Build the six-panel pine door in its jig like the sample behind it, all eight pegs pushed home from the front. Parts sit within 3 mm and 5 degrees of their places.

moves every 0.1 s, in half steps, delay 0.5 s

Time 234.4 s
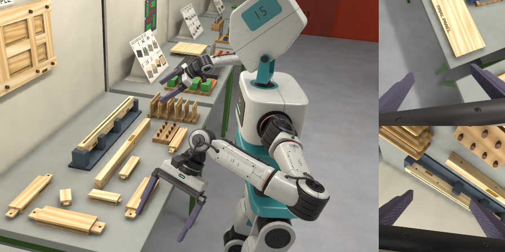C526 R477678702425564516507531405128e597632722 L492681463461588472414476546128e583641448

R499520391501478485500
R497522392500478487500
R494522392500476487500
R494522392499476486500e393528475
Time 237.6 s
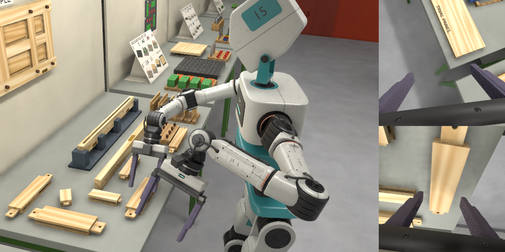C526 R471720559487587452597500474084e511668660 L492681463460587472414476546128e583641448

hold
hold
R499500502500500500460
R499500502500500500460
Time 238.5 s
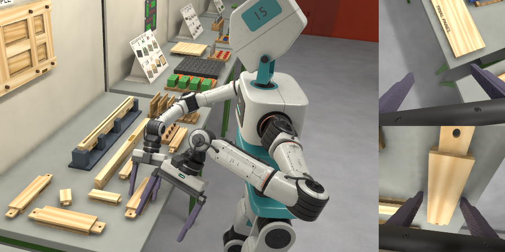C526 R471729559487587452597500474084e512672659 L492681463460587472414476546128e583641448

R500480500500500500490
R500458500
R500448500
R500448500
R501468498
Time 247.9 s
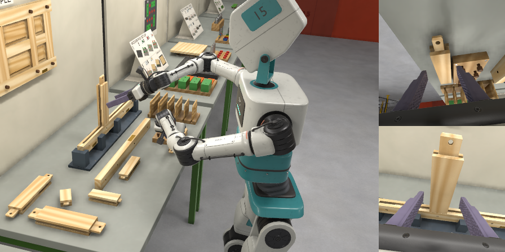C526 R425678665416550520523500597082e533638706 L499719662517571568403501524066e512667545

L496544498
L498538499
L500522500
L500506500
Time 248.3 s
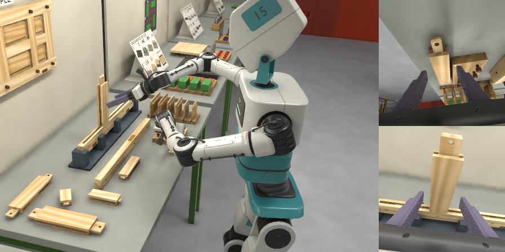C526 R425678665416550520523500597082e533638706 L499720662517571569403500523066e512668544

hold
L498500499500500500460
L498500499500500500460
L500500500500500500460
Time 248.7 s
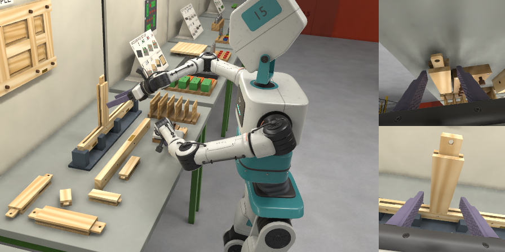C526 R425678665416550520523500597082e533638706 L498729661517571569403500524066e514672545

L500500500500500500460
L500500500500500500490
L500500500500500500490
L500498500500500500490
L500480500
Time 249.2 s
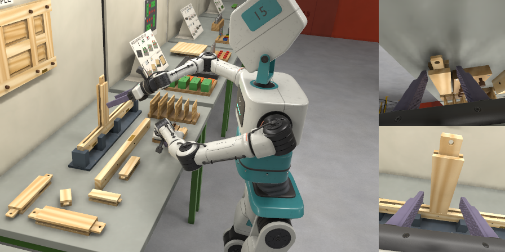C526 R425678665416550520523500597082e533638706 L498729661517571569403500523056e514673546

L500460500
L500448500
L502448501e486470492
L502468501
L500490500
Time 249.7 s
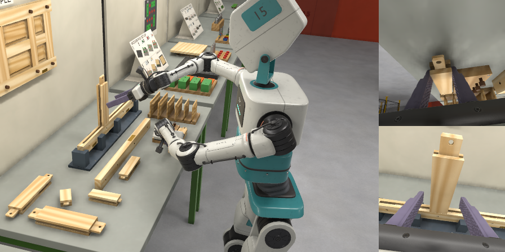C526 R425678665416550520523500597082e533638706 L498729661517571569403500524041e514673546

hold
L500500500502500501500
hold
hold
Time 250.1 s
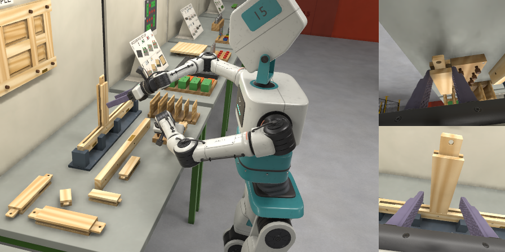C526 R425678665416550520523500597082e533638706 L498718661516571569403500523041e511666544

L524500493
L550500488
L557498487
R500500500 L550498486
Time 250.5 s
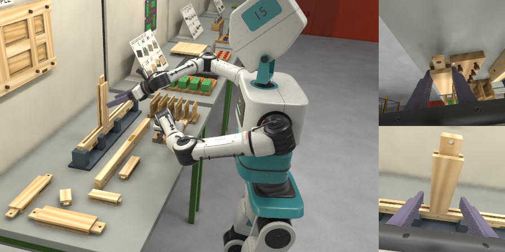C526 R425678665416550520523500597082e533638706 L498718661516571569403499524041e511667544

L530500491
L510500498
L502500501
hold
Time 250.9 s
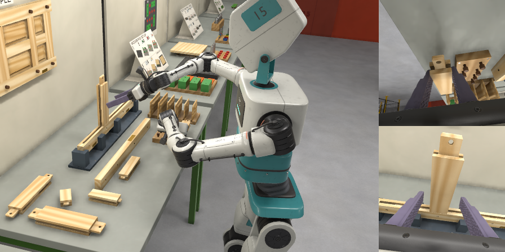C526 R425678665416550520523500597082e533638706 L503718660516571569403499523041e511667541

B500500499
B500500489
B500500472
R503500504 B500500455
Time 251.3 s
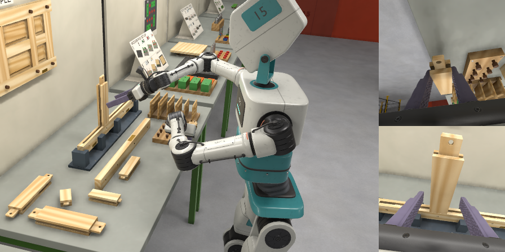C526 R425678665416550520523500597082e533638706 L510718658516571569403499523041e510668538

R502500505 L503498504 B500500447
B500500448
R500500500 B500500458
B500500476
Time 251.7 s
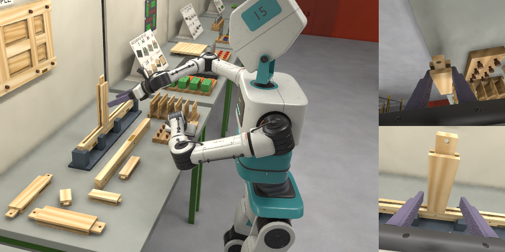C526 R428678671417550523527500596082e537638708 L513718661519571568404499527041e508668541

R499500497 B501500491
R498500495 L497500496 B504500491
R497500496 B507500481
R498500504 L501500503 B511500468
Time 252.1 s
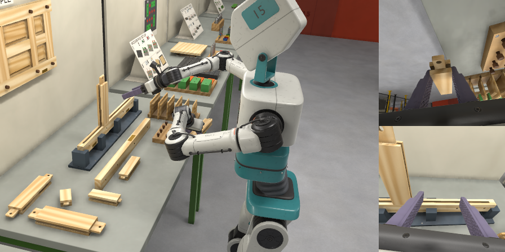C526 R442678694421550534540500592082e553638715 L525718672528571565408499540041e504668552

R502500505 B515499458
B519499449
B521499441
L500500500 B523499434
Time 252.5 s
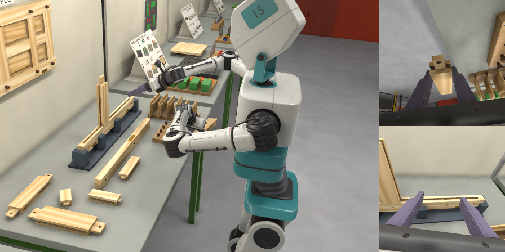C526 R446678700422550538544500590082e559638717 L527718675531571564410499544041e501668557

R502500501 B525498429
L502500501 B527498425
R501502503 B527498423
B527498423
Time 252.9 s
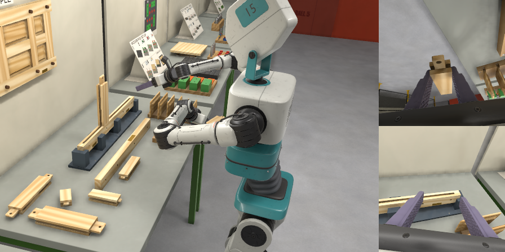C526 R456678722428550548556500583082e569638722 L534718686539571559417499556041e492668570

B527498424
B526498426
B525498430
B523499436
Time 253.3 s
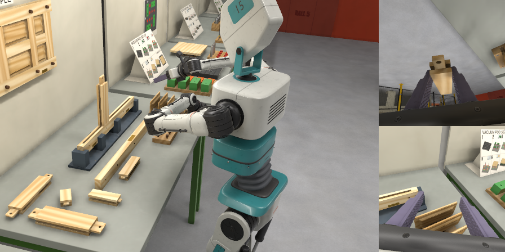C526 R482678756443550565575500566082e595638728 L548718702553571547434499575041e479668603

B520499443
R499498497 B517499451
R499498497 B514500461
L498498499 B510500471
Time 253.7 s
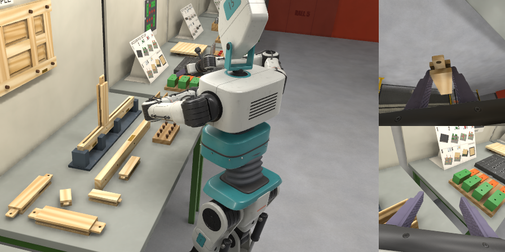C526 R509678779457550575587500550082e611638728 L563718712561571535451499587041e475668626

R496500500 B506500481
hold
R498500499
hold
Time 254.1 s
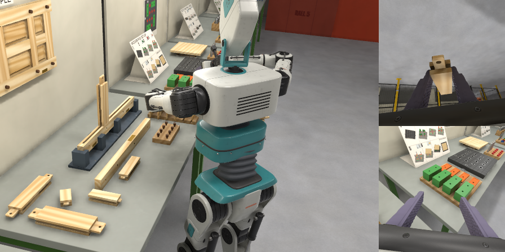C526 R537678793471550581594501533082e630638725 L577718718566571524467499594041e476668653

hold
R500500500 L499500502
hold
hold
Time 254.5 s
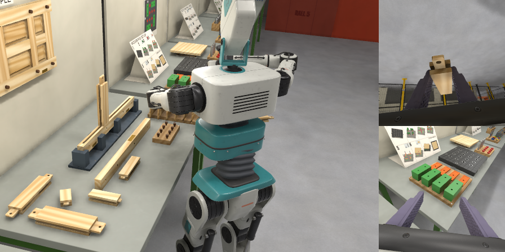C526 R542678795474550582595501530082e633638724 L580718719567571521470499595041e476668657

hold
L473474499
L446448498
L426436499
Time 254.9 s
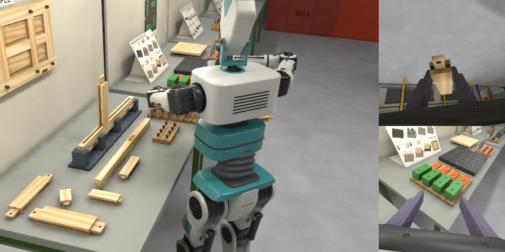C526 R541678795474550582595500530082e632638724 L580718719567571522470499595041e476668657

L420436498500500500500
L412440498501502507500
L408444498504502514500e447450481
L405446499506502519500e454440484
L403450498505504525500
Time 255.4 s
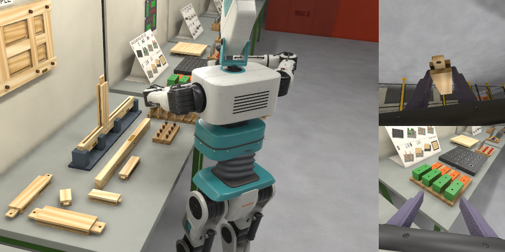C526 R541678795474550582595500530082e632638724 L574712719567571522470499595041e471665655

L402454497505504528500
L399454498506504531500
L396454499507506533500
L396456499506506535500e482436483
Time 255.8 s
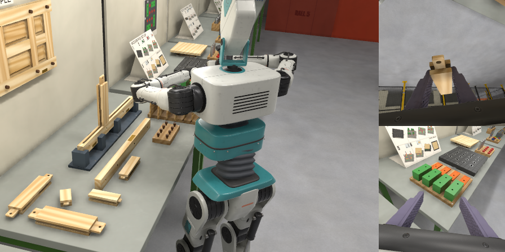C526 R541678795474550582595500530082e632638724 L552698718562575523471495595041e456654650

L395458501503506536500e486436484
L394458500503506536500
L392460499503506538500
L392460499502506539500
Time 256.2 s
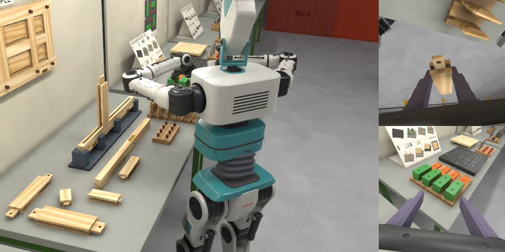C526 R541678795474550582595500530082e632638724 L533689718547584525475486596041e451644647

L392460499502508539500
L392460499501508541500
L391462501499508540500e501456485
L389462500496508541500
